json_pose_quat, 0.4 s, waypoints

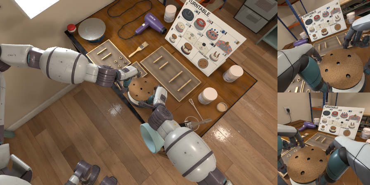R 756 -87 862, 7 48 -88, 99 -14 1, 60, tips 19 2 154, 20 110 155, 9 56 78. L 773 38 861, -1 -15 -99, -99 13 -1, 59, tips 20 -3 154, 20 -108 155, 9 -56 79. Base. Camera 481 -184 1695, 29 18 -94, 51 -86 -1
{"right": {"position": [0.756, -0.087, 0.862], "rotation": [0.161, -0.729, -0.637, -0.190], "gripper": 0.060, "thumb": [0.019, 0.002, 0.154], "index": [0.020, 0.110, 0.155], "middle": [0.009, 0.056, 0.078]}, "left": {"position": [0.773, 0.038, 0.861], "rotation": [0.052, 0.658, -0.750, 0.054], "gripper": 0.059, "thumb": [0.020, -0.003, 0.154], "index": [0.020, -0.108, 0.155], "middle": [0.009, -0.056, 0.079]}, "base": [0.000, 0.000, 0.000]}

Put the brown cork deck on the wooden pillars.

{"right": {"position": [0.756, -0.084, 0.859], "rotation": [0.162, -0.729, -0.636, -0.191], "gripper": 0.045, "thumb": [0.026, 0.011, 0.155], "index": [0.021, 0.105, 0.156], "middle": [0.009, 0.055, 0.079]}, "left": {"position": [0.770, 0.036, 0.856], "rotation": [0.053, 0.655, -0.752, 0.055], "gripper": 0.044, "thumb": [0.023, -0.010, 0.155], "index": [0.023, -0.098, 0.156]}}
